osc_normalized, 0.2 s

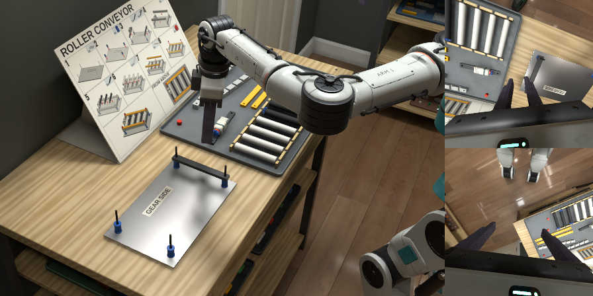R 440 33 1103, 0 0 -100, 0 100 0, 128. L 350 601 917, 2 5 -100, -85 53 0, 30. Base. Camera -530 1118 1732, 65 -41 -64, -51 -86 4

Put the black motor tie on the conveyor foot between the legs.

[0.000, 0.000, 0.000, 0.000, 0.000, 0.000, -1.00, 0.124, -0.127, -0.037, 0.045, -0.023, 0.522, 0.53, 0.000, 0.000, 0.000]
